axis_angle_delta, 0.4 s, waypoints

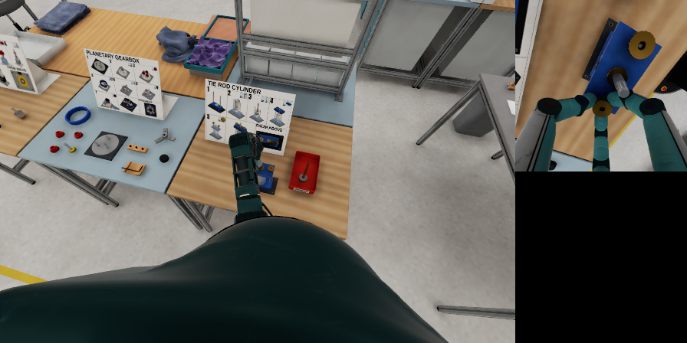R 552 141 954, 1 0 -100, -100 9 -1, 18, tips 0 -16 151, 16 9 152, -16 9 152. Base. Camera 95 14 1720, 48 11 -87, 21 -98 0

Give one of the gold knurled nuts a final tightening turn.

position: 0.0 0.0 0.1; rotation: 0.01 0.00 -1.00 7.2; gripper: 2.7; thumb: 0.0 3.1 -2.1; index: -3.9 -2.2 -3.4; middle: 3.8 -2.1 -3.3
base: 0.0 0.0 0.0
